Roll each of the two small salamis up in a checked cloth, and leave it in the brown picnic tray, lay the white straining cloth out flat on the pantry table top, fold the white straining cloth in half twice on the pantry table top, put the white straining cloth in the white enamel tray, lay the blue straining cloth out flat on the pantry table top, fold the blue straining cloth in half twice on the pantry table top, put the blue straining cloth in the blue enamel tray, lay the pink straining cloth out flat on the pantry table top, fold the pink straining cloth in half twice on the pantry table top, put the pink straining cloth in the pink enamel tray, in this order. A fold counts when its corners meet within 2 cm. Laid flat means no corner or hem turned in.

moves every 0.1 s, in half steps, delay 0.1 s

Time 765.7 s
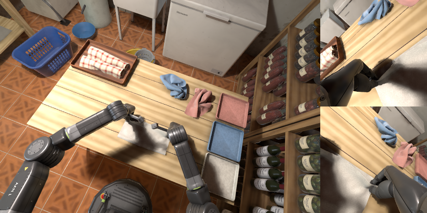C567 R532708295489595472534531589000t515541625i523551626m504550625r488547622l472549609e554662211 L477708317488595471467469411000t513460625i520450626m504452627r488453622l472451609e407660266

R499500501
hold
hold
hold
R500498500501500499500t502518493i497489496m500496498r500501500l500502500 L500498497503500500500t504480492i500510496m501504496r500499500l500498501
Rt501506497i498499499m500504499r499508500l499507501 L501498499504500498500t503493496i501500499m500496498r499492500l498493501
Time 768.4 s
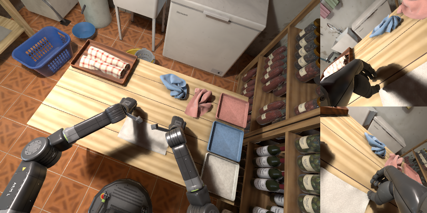C567 R536706306499600498536502593022t515528624i521565625m504565625r487566621l473568609e555664209 L480706328498600498465497407022t515472625i521435625m504435625r487434622l472432609e403661266

R503468500506500497500 L493466505506500497500
R503472500506500497500 L493470505506500497500
R503478500 L494480503
R501486499503500500500 L497488500503500500500
hold
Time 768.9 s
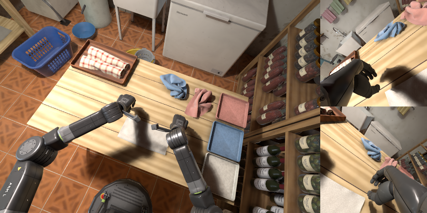C567 R538699306501600503536497593022t515528624i521565625m504565625r487566621l473568609e558661208 L478699330500600503465503407022t515472625i521435625m504435625r487434622l472432609e400659266

L500496497
hold
hold
R491498498500492500500t500494500i500506500m500506500r500507500l500506500 L490496493501502499500t500505500i500495500m500495500r500495500l500495500
R483498495500482500500t500488500i500512500m500512500r500512500l500512500 L481492488504504498500t500509500i500491500m500491500r500491500l500491500
R477496492500474500500t500483500i500517500m500516500r500513500l500515500 L471490481506506497500
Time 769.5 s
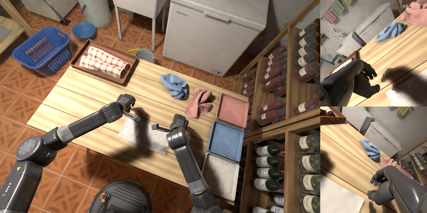C567 R537698307501600503534497594024t515527624i521566625m504566625r487567621l473569609e558661208 L478698330500600504464504407024t515473625i521434625m504434625r487433622l472432609e399659266

R474496490500468500500t500482500i500518500m500518500r500515500l500517499 L467488477506506497500l500495500
R471498490500466500500t500482500i500518500m500518500r500518500l500517498 L462488479507508495500
R471498490500466500500t500482500i500517500m500518500r500518500l500516496 L462488479507508495500
R471498490500466500500t500485500i500510500m500514500r500514500l500511496 L462490479507508498500
R471498490501466501500t500491500i500508500r500509500 L464488477507508498500e449494488
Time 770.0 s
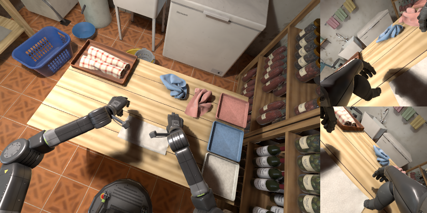C567 R531698305500600503511497599072t515504624i521591626m504591625r487590622l473593608e559662207 L470696326503600509459510409040t515481625i521426625m504426625r487425622l472423609e386660264

R470498488501464501500 L464488477506508497500
R470498488501464501500i500502500 L465488476507508495500
R468500490500466500500 L469490474507508495500
R470504491500466500500 L471494473508508494500
R470506491500466500500 L472496471508508494500
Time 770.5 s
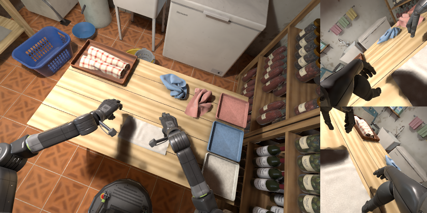C567 R523698303499600504477496597094t515492624i521601626m504602625r487601622l473601604e560662206 L461693320508598516453517413040t515481625i521426625m504426625r487425622l472423609e373660260

R470506488500466500500 L473498470510508495500
R470506488500466500500e492496509 L478498468510508495500
R470506488500466500500 L478498468508508494500
R468506490500466500500 L478498468510508493500
R468508490499466499500 L476498467510508493500
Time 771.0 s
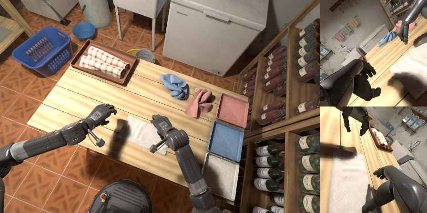C567 R515700301499600503448497586094t515492624i521601626m504602625r487601622l473601604e558662207 L454693313514596523448527419040t515481625i521426625m504426625r487425622l472423609e361660253

R468506490499466499500 L478498468508508494500
R468504490500466500500 L478498468508508494500
R470506488499466501500 L478500468508508494500
R471508490499466501500 L479500467510508493500
R474510490500470500500 L477500466510508493500
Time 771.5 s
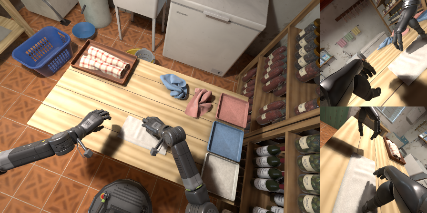C567 R506703298498600502425498566094t515492624i521601626m504602625r487601622l473601604e553663211 L448693306521593529445536425040t515481625i521426625m504426625r487425622l472423609e350659245

R480512492500474500500 L476500461511508491500
R487520493 L477502454514510491500
R493522496 L481506450515510489500
R498520496 L486504457511508491500
R500512497 L492502468507506493500
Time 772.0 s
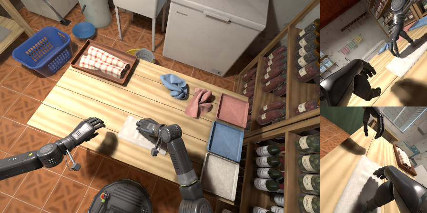C567 R501707297498600501414498552094t515492624i521601626m504602625r487601622l473601604e548664213 L442694296531587538442549434040t515481625i521426625m504426625r487425622l472423609e340656234

R501506499 L496500483
L500500494501502499500
hold
hold
hold
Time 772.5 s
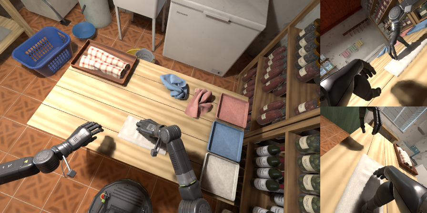C567 R501709297498600501414498552094t515492624i521601626m504602625r487601622l473601604e548665213 L441694292535585539442553438040t515481625i521426625m504426625r487425622l472423609e337655231

hold
hold
R504498496 L501496496
hold
hold
L503498497
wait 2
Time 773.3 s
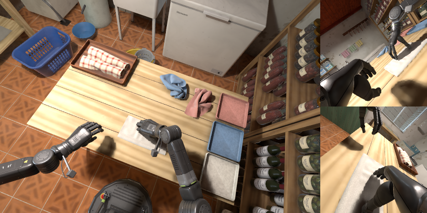C567 R501709297498600501415498552094t515492624i521601626m504602625r487601622l473601604e548665213 L441694292535585539442553438040t515481625i521426625m504426625r487425622l472423609e337655231

R500502497
R500506497500498497500
R500508497
R500506500
R501504499
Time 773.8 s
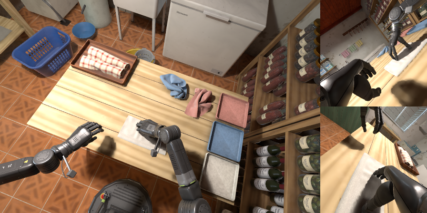C567 R501710297499600501414499551094t515492624i521601626m504602625r487601622l473601604e548665213 L441694292535585539442553438040t515481625i521426625m504426625r487425622l472423609e337655231

hold
hold
hold
R500498497500508500500
R501498496500516500500
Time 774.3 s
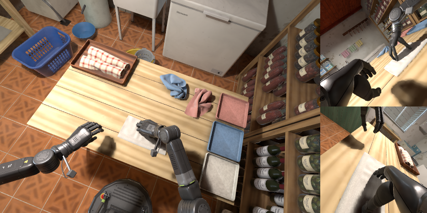C567 R501711297499600501414499551094t515492624i521601626m504602625r487601622l473601604e547666213 L441694292535585539442553438040t515481625i521426625m504426625r487425622l472423609e337655231

R500498494500522500500
R501498496500526500500
R500498494500528500500e518500489
R501498496500530500500m500499500
R501498496500530500500
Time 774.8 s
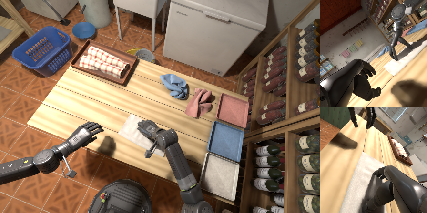C567 R501711296500600500427499569095t515492624i521601626m504602625r487601622l473601604e551667210 L442694292535585539442553438040t515481625i521426625m504426625r487425622l472423609e337655231

R500498494500530500500
R500498494500530500500
R500498494500530500500
R501498496500530500500
R503498494500528500500
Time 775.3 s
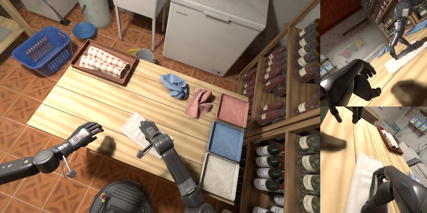C567 R501711295500600500448499585094t515492624i521601626m504601625r487601622l473601604e554668208 L441694292535585539442553438040t515481625i521426625m504426625r487425622l472423609e337655231

R501498493500528500500
R500498494500530500500
R498498493500530500500
R497498492500528500500
R498498490500528500500
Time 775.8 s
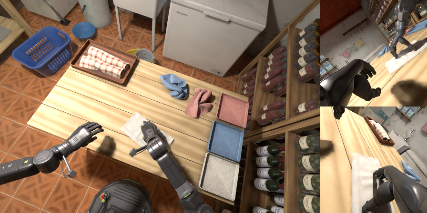C567 R501711294500600500472499596094t515492624i521601626m504601625r487601622l473601604e553670207 L441694292535585539442553438040t515481625i521426625m504426625r487425622l472423609e337655231

R500498489500530500500
R500498489500530500500
R498498487500530500500
R497498486500528500500
R497498486500528500500e490504505
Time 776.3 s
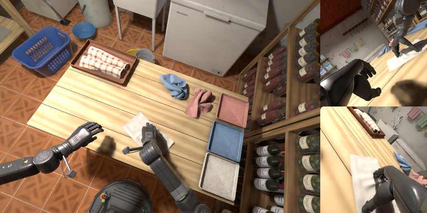C567 R500711292499600501498499600094t515492624i521601626m504601625r487601622l473601604e552673206 L441694292535585539442553438040t515481625i521426625m504426625r487425622l472423609e337655231

R498498487500528500500
R498498487499530499500
R497500486499530499500
R497500486500528500500
R498500485500528500500
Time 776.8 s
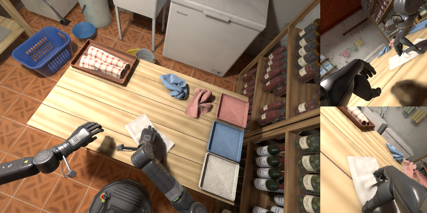C567 R499711289500600500524500597094t515492624i521601626m504601625r487602622l473601604e548675207 L441694292535585539442553438040t515481625i521426625m504426625r487425622l472423609e337655231

R499498486500530500500
R497498486500530500500
R498498487499528499500
R497498489499522499500
R500498492500514500500
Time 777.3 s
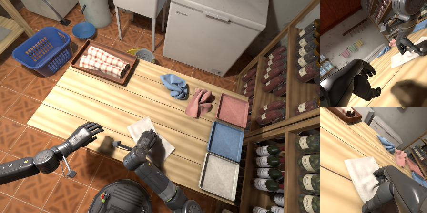C567 R498711286500600500547500588094t515492624i521601626m504601625r487602622l473601604e543677209 L441694292535585539442553438040t515481625i521426625m504426625r487425622l472423609e337655231

hold
R500500497500502500500
R501500499
hold
R501498499
R503492497 L504498501497502503500t500504500i500496500m500495500r500496500l500496500
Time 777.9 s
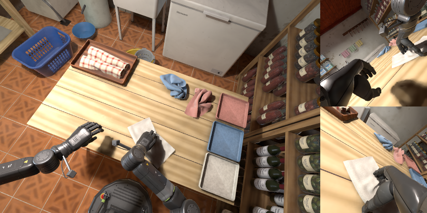C567 R498711286500600501551499586094t515492624i521601626m504601625r487602622l473601604e542678209 L441694292535585539442553438040t515481625i521426625m504426625r487425622l472423609e337655231

R504480496500496500500 L512498505495504506500t500505500i500495500r500495500l500495500
R508474497503490500500 L520498511492506509500
R515474495503482500500e531484493 L530498514491508510500
R522480493503474500500 L537500515491508510500e530498541
R528486490500468500500 L539502517491508510500e534500543
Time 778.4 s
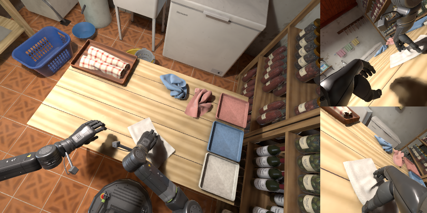C567 R499708285501600502547498588094t515492624i521601626m504601625r487602622l473601604e545676208 L444694294532588535438547437049t515485625i521421625m504421626r487421622l473418609e341655236

R529492489500466500500 L537502515491510510500
R528494490501466501500 L536504514491510510500
R528494490501464501500 L536502514493510510500
R531494490501464501500 L537502513493508510500
R531494490503466500500 L539504514492508509500
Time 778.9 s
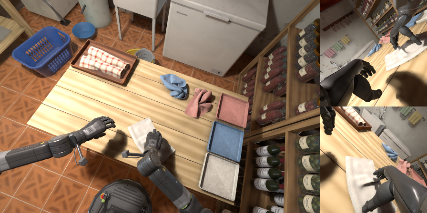C567 R506705284500600502521498598094t515492624i521601626m504601625r487602622l473601604e557673202 L453696298527593524429536439050t515486625i521421625m504421626r487420622l473418609e350656246

R531494490503466500500 L537504515492508509500
R528494490500466500500 L539504514492510509500
R527494492500466500500 L540504513493508510500
R524498492501468501500 L543506510495508509500
R520500494501470501500 L547506505495508509500
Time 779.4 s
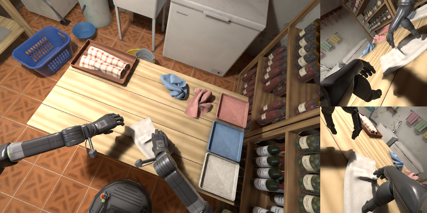C567 R513704282500600503489497599094t515492624i521601626m504601625r487602622l473601604e566670194 L463698302520597515422525443050t515486625i521421625m504421626r487420622l473418609e361656255

R515500492500472500500 L551508504495508509500
R514500494500472500500 L551508504495508509500
R514500494500470500500 L551508504495506509500
R514500494500470500500e514484494 L551508504498506509500
R514498494500472500500 L551508504498508509500
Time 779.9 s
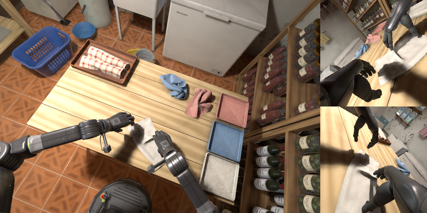C567 R517705280499600503464496593094t515492624i521601626m504601625r487602622l473601604e570667191 L475701303513599509416516448050t515486625i521421625m504421626r487420622l473418609e375657262

R515500495500472500500 L550510502496508507500
R513498495501470501500 L550508502495506509500e563492517
R514500494500470500500 L550510502495506509500
R511504494500474500500 L545510504496506507500
R508512494500480500500 L537522501497506506500
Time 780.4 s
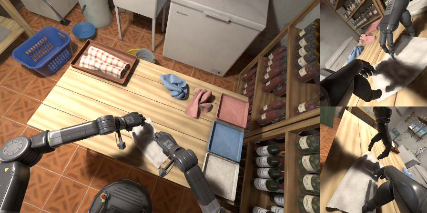C567 R521705279498600503440496580094t515492624i521601626m504601625r487602622l473601604e572665190 L487704304505600504412507452050t515486625i521421625m504421626r487420622l473418609e391656266

R504516496500486500500 L523524502
R503516497 L511522500
R499512499 L501514499500500500500
hold
hold
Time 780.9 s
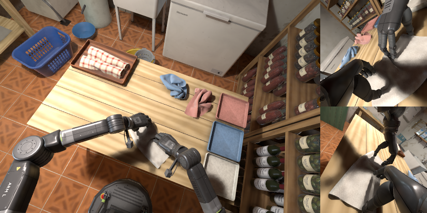C567 R523709279497600503430496572094t515492624i521601626m504601625r487602622l473601604e571666190 L495709305502600502410503455050t515486625i521421625m504421626r487420622l473418609e398658266

hold
hold
L499498499
R496498499 L497498500
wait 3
Rt500502500i500498500m500497500r500498500l500498501
Rt500508500i500492500m500491500r500492500l500493503
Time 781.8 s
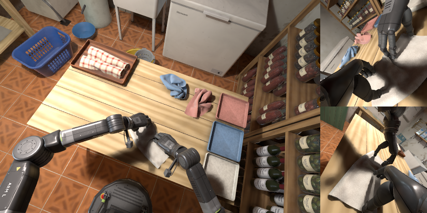C567 R522710279497600503430496572094t515492624i521601626m504601625r487602622l473601604e571666190 L494710305502600502410503456050t515486625i521421625m504421626r487420622l473418609e398658266

Rt500511500i500489500m500488500r500488500l500491504
Rt500511499i500490499m500488500r500489500l500492503
Rt500511499i500490499m500488500r500488500l500492502
Rt500512500i500489500m500488500r500488500l500489501
Rt500513500i500487500m500488500r500488500l500486501
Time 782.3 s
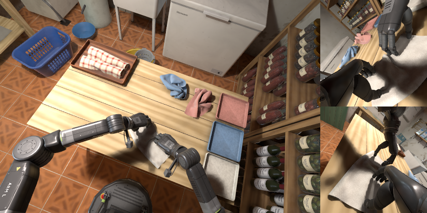C567 R522710279497600503430496572062t515508624i521586625m504584625r487585622l473588609e571666190 L494710305502600502410503455050t515486625i521421625m504421626r487420622l473418609e398658266

Rt500512500i500488500m500488500r500488500l500488500
Rt500510500i500490500m500495500r500495500l500495500
Rt500503500i500495500m500495500r500495500l500496500
Rt500502500i500497500r500497500l500497500
Rt500499500i500499500m500499500
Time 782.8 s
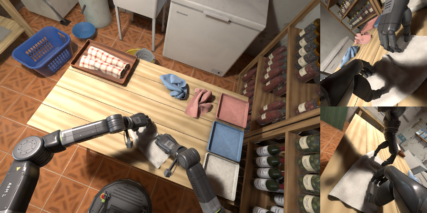C567 R522710279497600503430496572034t515522624i521570625m504571625r487572622l473574609e571666190 L494710305502600502410503456050t515486625i521421625m504421626r487420622l473418609e398658266

Rt500504500i500497500m500499500r500498500
Rt500501500i500499500
Rt500503500i500498500m500498500
Rt500501500i500501500m500499500
hold
Rm500501500
R499500499
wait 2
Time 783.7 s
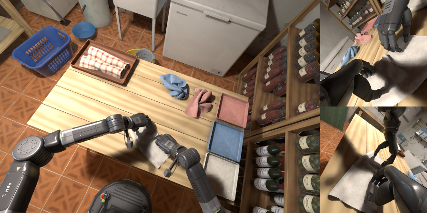C567 R522710279497600503430496572030t515524624i521569625m504569625r487570622l473572609e571666190 L494710305502600502410503456050t515486625i521421625m504421626r487420622l473418609e398658266

hold
R499502499 L499502499
R499506499 L499508499
R499508499 L500510497
R500506497 L500508497
R500506497
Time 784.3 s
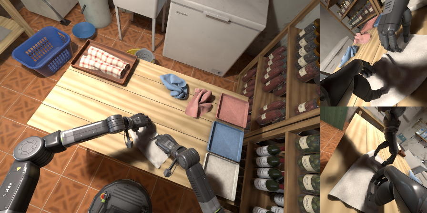C567 R522711279497600503430496572030t515524624i521569625m504570625r487570622l473572609e571667190 L494711305502600502410503456050t515486625i521421625m504421626r487420622l473418609e398659266

hold
hold
R500504497500502500500 L497506500500498500500t502500500
R500504494500506500500t500499501 L496506502500494500500
R500504492500508500500 L496504502500490500500t502499500
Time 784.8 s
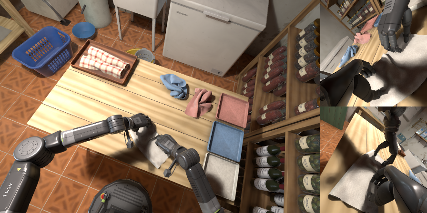C567 R523711279498600503431496572029t515525624i521569625m504570625r487570622l473572609e571667190 L494711305502600502411502455050t514486624i521421625m504421626r487420622l473418609e399659266

R501504490500510500500 L496504502501490499500
R502506489499510501500 L496504502501490499500
R502506489499512501500t502497501 L496506502500488500500
R504504487500512500500t502496501 L496506502500488500500
R502504489500510500500t503495501 L496506502500488500500
